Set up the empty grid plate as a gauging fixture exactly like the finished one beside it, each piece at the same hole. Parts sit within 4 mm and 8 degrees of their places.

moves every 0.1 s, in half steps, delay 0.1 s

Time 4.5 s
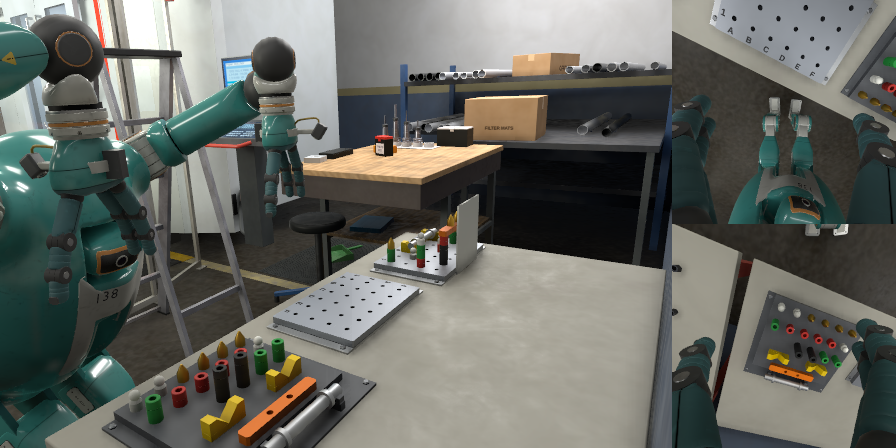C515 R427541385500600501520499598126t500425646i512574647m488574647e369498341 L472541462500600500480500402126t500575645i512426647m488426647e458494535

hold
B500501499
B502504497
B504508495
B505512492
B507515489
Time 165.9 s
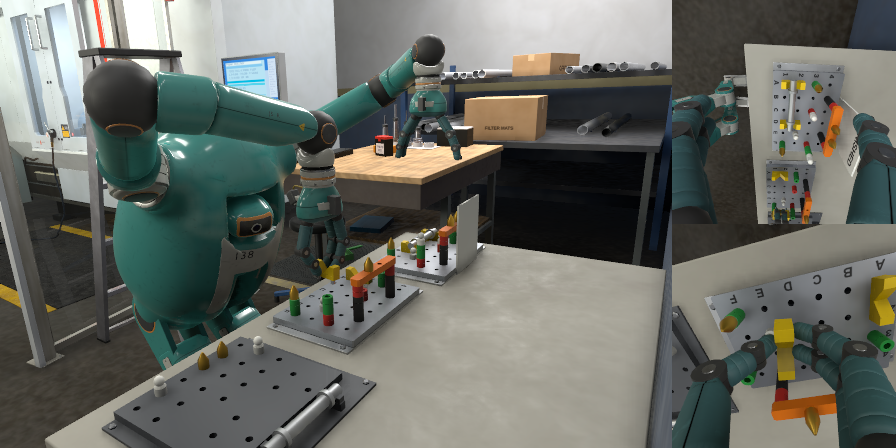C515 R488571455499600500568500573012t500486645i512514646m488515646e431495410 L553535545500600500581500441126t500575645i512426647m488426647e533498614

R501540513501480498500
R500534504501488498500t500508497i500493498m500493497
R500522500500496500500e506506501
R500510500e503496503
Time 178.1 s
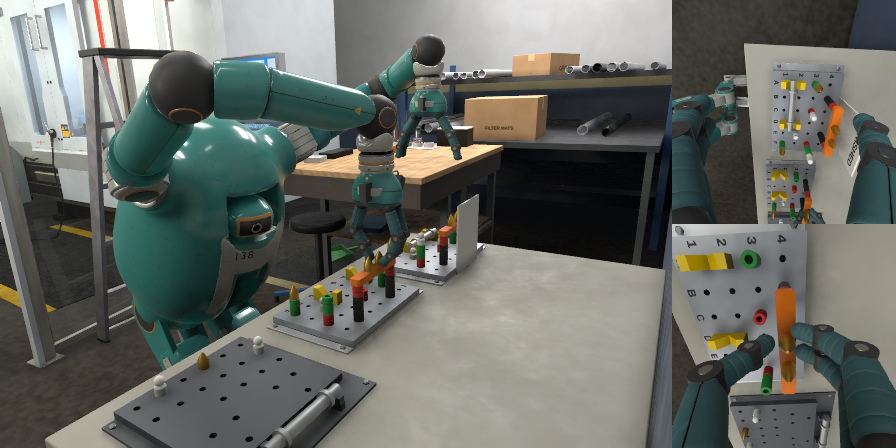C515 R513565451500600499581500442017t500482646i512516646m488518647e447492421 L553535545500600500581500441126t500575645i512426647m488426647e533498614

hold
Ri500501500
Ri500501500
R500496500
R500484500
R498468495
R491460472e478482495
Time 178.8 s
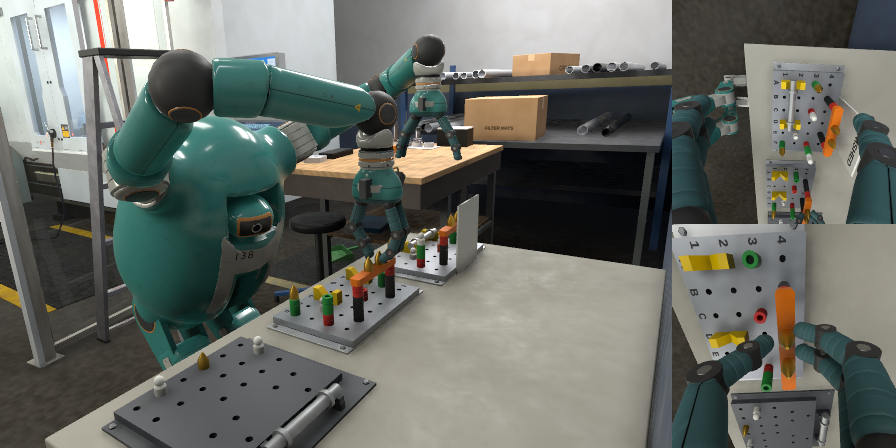C515 R513562451500600499582500442018t500482646i512517647m488518647e447492421 L553535545500600500581500441126t500575645i512426647m488426647e533498614

R482462446e463484484
R474474425
R469486412t500498500i500502500m500502500
R467496407
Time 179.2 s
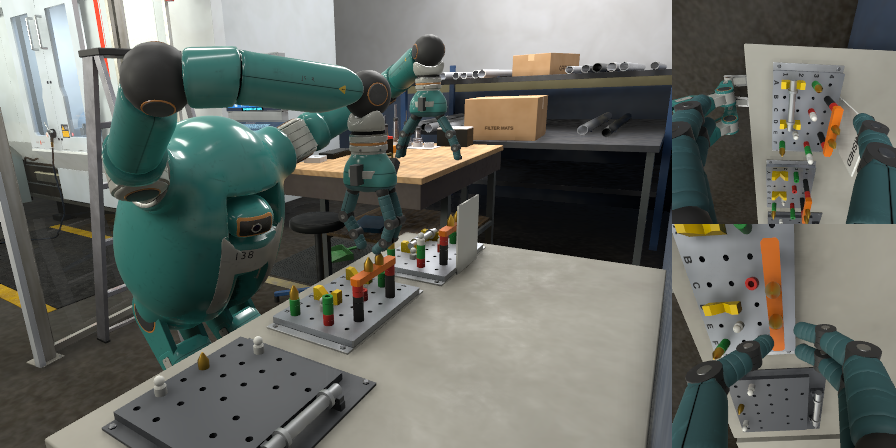C515 R508555439500600499582499442019t500482646i512517647m488518647e439489418 L553535545500600500581500441126t500575645i512426647m488426647e533498614

R467502407t500498500i500502500e452510470
R467508407e455512474
R468512409e460516476
R468518409e462520477
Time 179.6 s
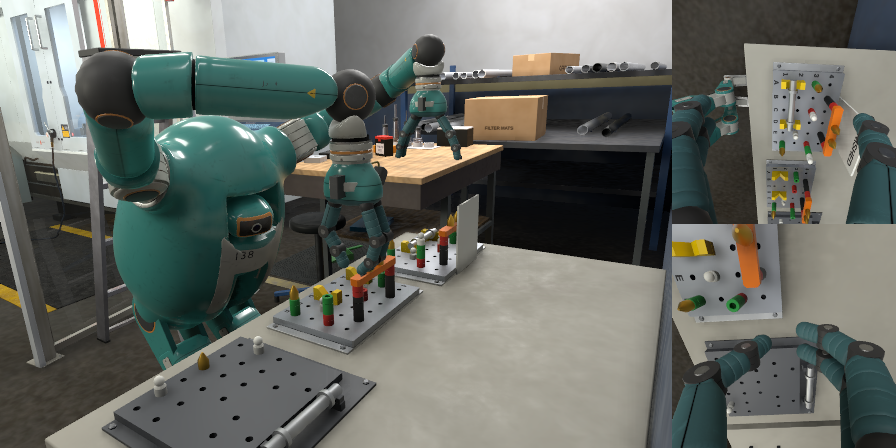C515 R501556418500600499582499442023t500480646i512519647m488520647e428492411 L553535545500600500581500441126t500575645i512426647m488426647e533498614

R468520409e468520479
R468524409502502501500e469520482
R467528411
R468532414
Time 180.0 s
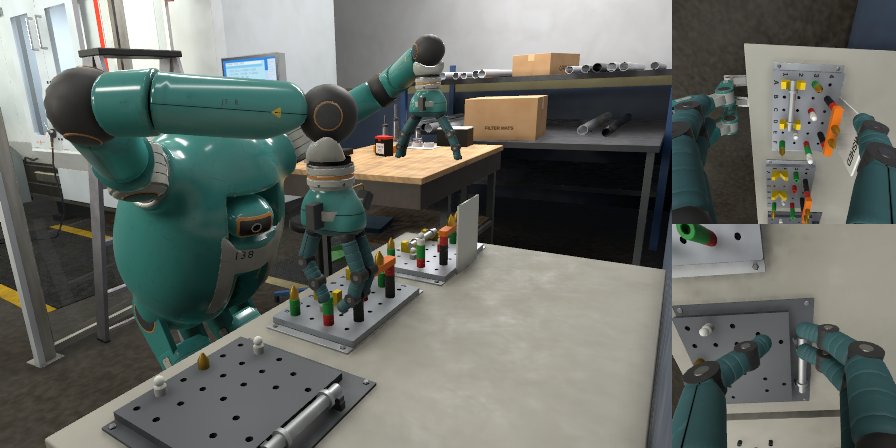C515 R494561398500600500581500441023t500480646i512519647m488520647e421497406 L553535545500600500581500441126t500575645i512426647m488426647e532498614

R470538415
R472546420
R473552427
R480556445e501524492
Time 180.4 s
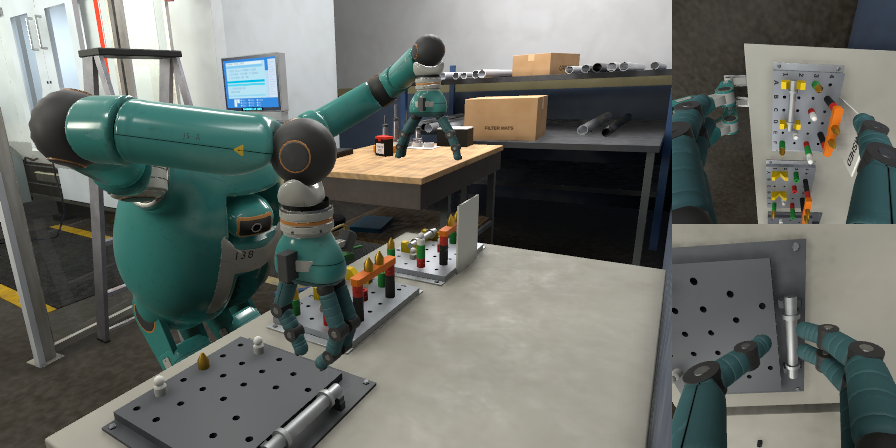C515 R487570380500600500581500441023t500480646i512519647m488520647e417503403 L553535545500600500581500441126t500575645i512426647m488426647e532498614

R487556464500498500500e507520494
R495544482
R498526495
R500512500
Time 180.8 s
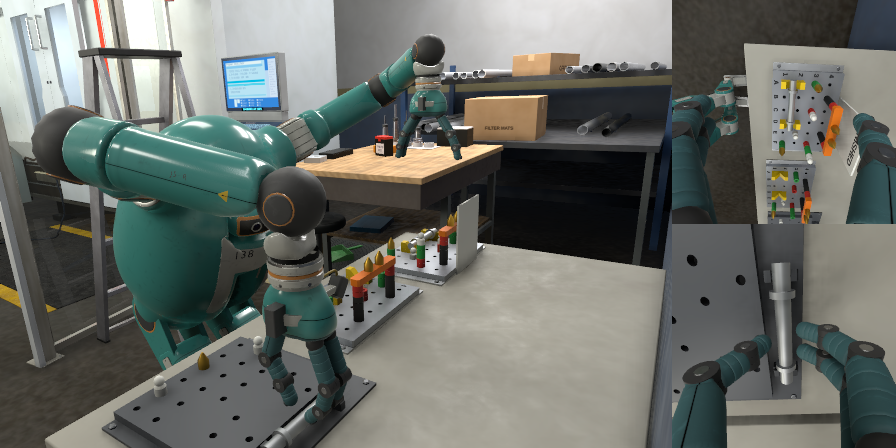C515 R485581373500600501582500442023t500480646i512519647m488520647e417508401 L553535545500600500581500441126t500575645i512426647m488426647e532498615

hold
hold
R502508501
R502516501500502500500
R500514500
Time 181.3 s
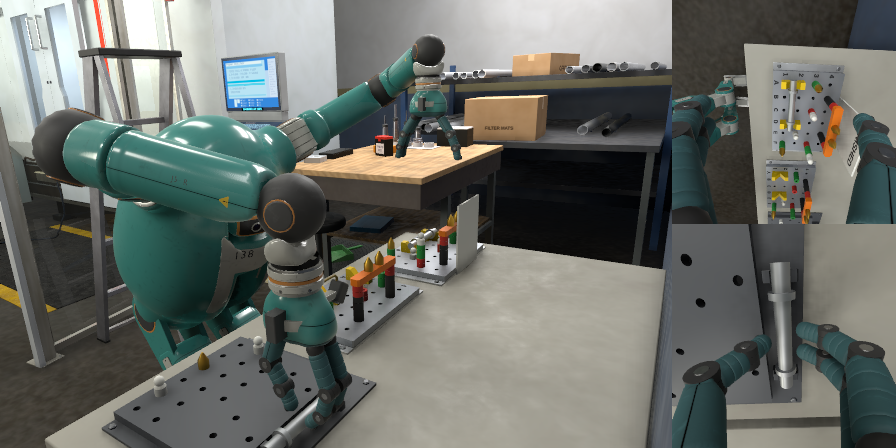C515 R485582373500600500581500442023t500480646i512519647m488520647e418509401 L553535545500600500581500441126t500575645i512426647m488426647e532498614

R500508500
hold
R499504502
Rt500504500i500496500m500495500
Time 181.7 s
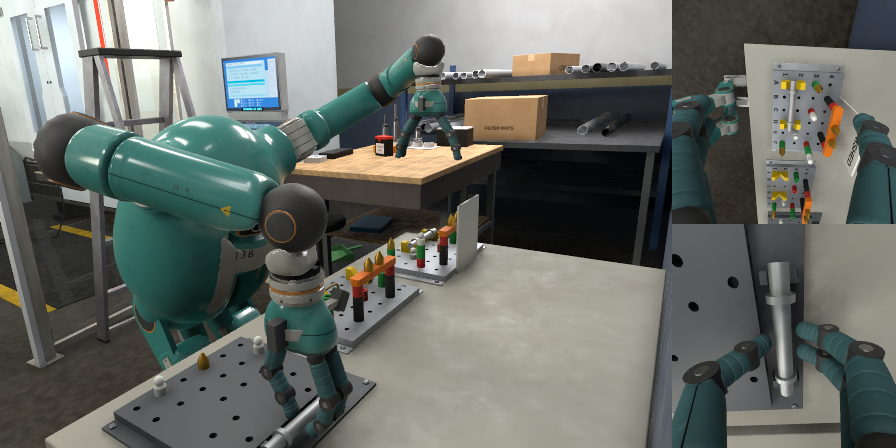C515 R485584373500600500581500441023t500480646i512519647m488520647e418510401 L553535545500600500581500441126t500575645i512426647m488426647e532498614

R500502500t500505500i500495500m500494500
Rt500505500i500495500m500494500
Rt500505500i500495500m500494500
Rt500499500i500495500m500499500
